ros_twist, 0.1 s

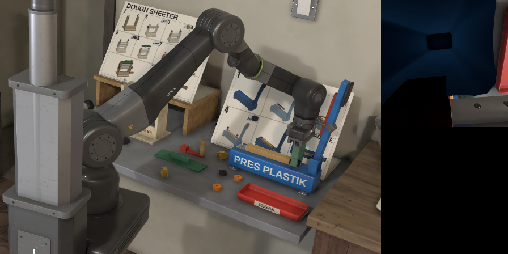R 526 -474 80, 0 0 -100, -97 24 1, 32. Base. Camera -1113 -568 866, 88 24 -40, 30 -95 10

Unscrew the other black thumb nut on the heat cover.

twist: {linear: {x: -0.003, y: 0.003, z: -0.002}, angular: {x: 0.02, y: -0.04, z: -1.82}}
gripper: {position: 0.032}
cmd_vel: {linear: {x: 0.000, y: 0.000}, angular: {z: 0.00}}
